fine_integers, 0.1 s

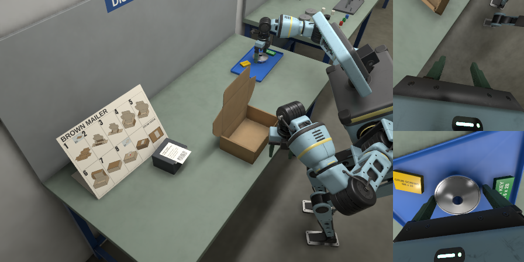R 484 -621 27, 0 0 -100, -46 -89 0, 108. L 440 300 190, -1 0 -100, -100 2 1, 60. Base. Camera 641 1089 1102, 10 -69 -72, -99 -13 -2
48372,-62070,2700,-30490,7371,2,10803,44046,29961,19043,21945,-22398,-130,5975,0,0,0

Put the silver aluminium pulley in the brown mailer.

48368,-62070,1800,-30487,7369,-47,10803,44049,29959,19044,21946,-22397,-132,5975,-2,-1,0
